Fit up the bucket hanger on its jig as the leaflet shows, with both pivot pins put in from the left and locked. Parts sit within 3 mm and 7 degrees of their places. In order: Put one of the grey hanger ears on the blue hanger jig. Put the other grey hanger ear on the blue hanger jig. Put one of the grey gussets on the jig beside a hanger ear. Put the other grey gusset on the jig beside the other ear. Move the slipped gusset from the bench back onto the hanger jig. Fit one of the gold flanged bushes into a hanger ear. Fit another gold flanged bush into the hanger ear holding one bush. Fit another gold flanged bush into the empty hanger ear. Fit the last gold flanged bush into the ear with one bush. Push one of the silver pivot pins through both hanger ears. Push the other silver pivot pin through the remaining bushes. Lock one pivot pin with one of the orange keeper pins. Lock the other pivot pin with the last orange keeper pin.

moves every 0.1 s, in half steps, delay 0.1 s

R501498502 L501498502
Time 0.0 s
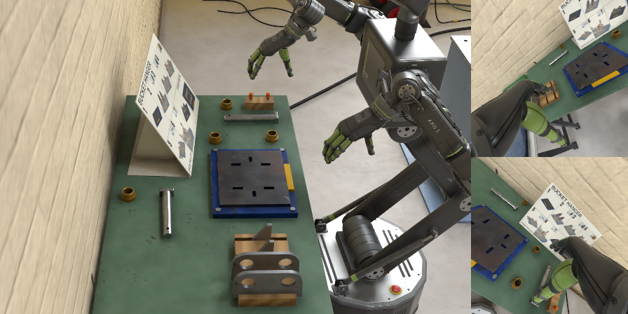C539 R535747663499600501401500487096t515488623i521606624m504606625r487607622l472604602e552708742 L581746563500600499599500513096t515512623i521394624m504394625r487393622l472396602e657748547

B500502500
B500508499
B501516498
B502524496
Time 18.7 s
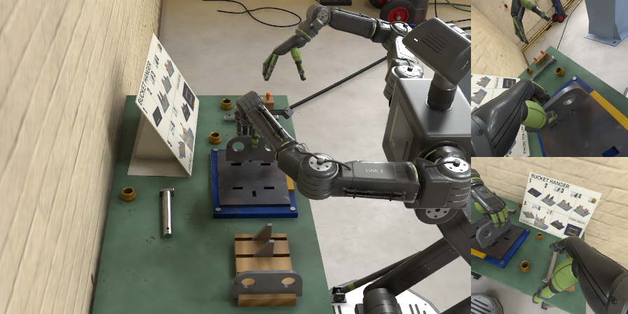C539 R549764687502591458400500495096t515488623i521606624m504606625r487607622l472604602e644743719 L524781621500600500490500401004t517464624i523444625m505445625r488446621l473447609e557741532

hold
hold
hold
hold
Lt499473488
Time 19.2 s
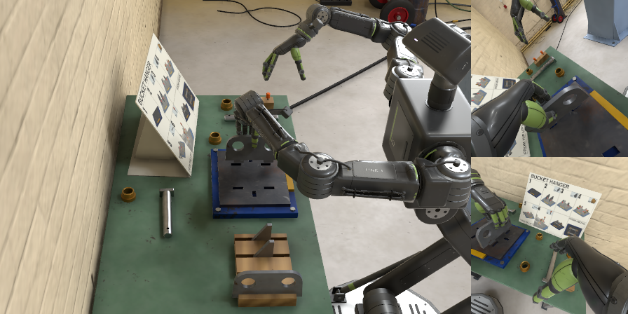C539 R549764687502591458400500495096t515488623i521606624m504606625r487607622l472604602e644743719 L524781621500600500489500401004t517464624i523444625m505445625r488446621l473447609e557741533

hold
L505490497
hold
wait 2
L499494498500498500500l501501500
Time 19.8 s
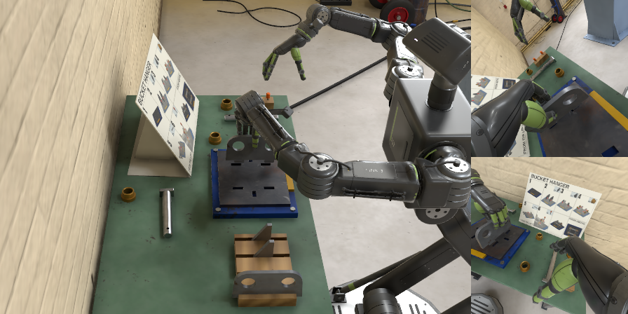C539 R549764687502591458400500495096t515488623i521606624m504606625r487607622l472604602e644743719 L524781621500600500489500401004t517464624i523444625m505445625r487446621l473447609e557741532

L496498500
L494500502500496500500
L496500500500496500500
hold
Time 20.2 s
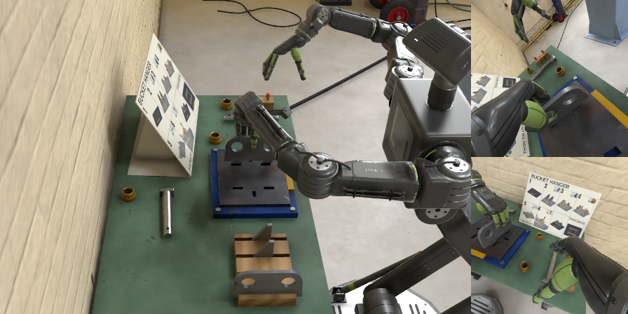C539 R549764687502591458400500495096t515488623i521606624m504606625r487607622l472604602e644743719 L523782622501600500491500400004t517464624i523444625m505445624r488446621l473448609e557741533

hold
L503490498
hold
hold
L502492499
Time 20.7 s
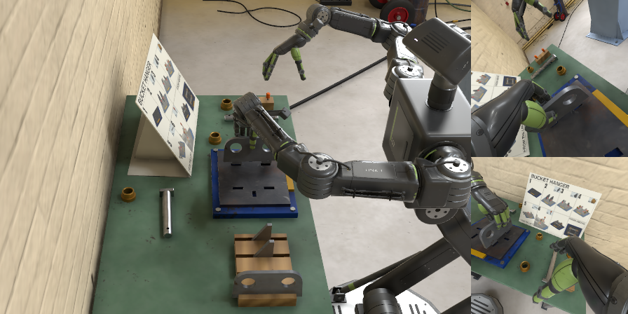C539 R549764687502591458400500495096t515488623i521606624m504606625r487607622l472604602e644743719 L522782622501600499492500400004t517464624i523444625m505445624r488446621l473448609e557741534

L502494499
L501498497t498473488l502501499e500496504
L502502496e499498506
L502502496e499500506
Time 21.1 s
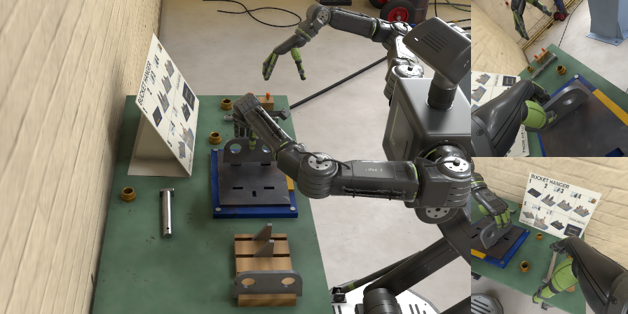C539 R549764687502591458400500495096t515488623i521606624m504606625r487607622l472604602e644743719 L522783622501600499492499400004t516464624i523444625m505445624r488446621l474448609e557741534

L503504498l500499500e500504504
L502502499e500504507
L503502498e500504504
L503500498m500509495l498499500e500502504
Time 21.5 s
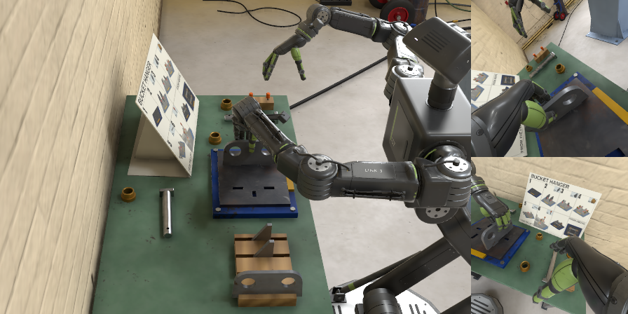C539 R549764687502591458400500495096t515488623i521606624m504606625r487607622l472604602e644743719 L522786622501600499492499400004t516464624i523444625m505445624r487446621l475447608e557743534

Re497506499 L502500496e500504504
L502500496e500504504
Le500500504
hold
